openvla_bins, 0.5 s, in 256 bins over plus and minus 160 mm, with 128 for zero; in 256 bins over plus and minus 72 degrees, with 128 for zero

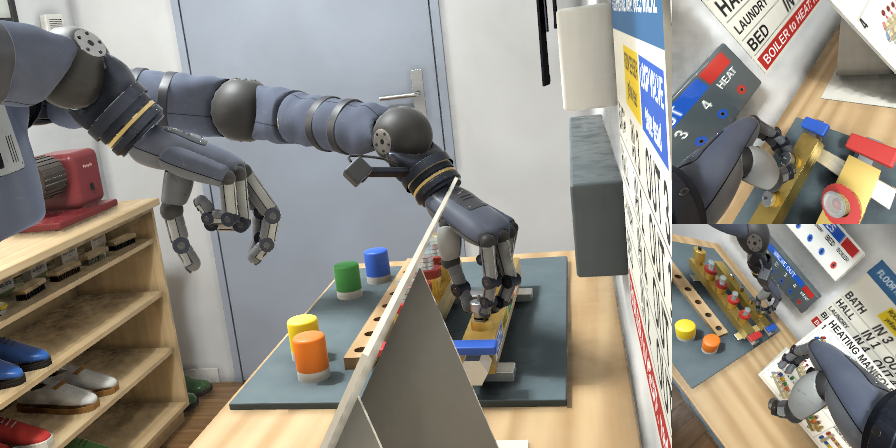R -110 28 819, 14 97 21, 99 -16 5, 46, tips 15 16 124, 24 77 125, 6 77 125, -10 40 66, -21 39 59. L 166 91 969, 13 98 17, -67 -4 74, 14, tips 15 -31 124, 24 -59 125, 6 -59 125, -10 -43 56, -22 -41 51. Base. Camera 399, -14 -97 -21

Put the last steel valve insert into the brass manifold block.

128 128 128 128 128 128 120 128 128 128 128 128 128 128 128 128 128 128 128 128 128 128 129 134 129 128 127 128 52 126 141 131 129 119 130 128 122 130 128 128 128 128 128 128 128 128 128
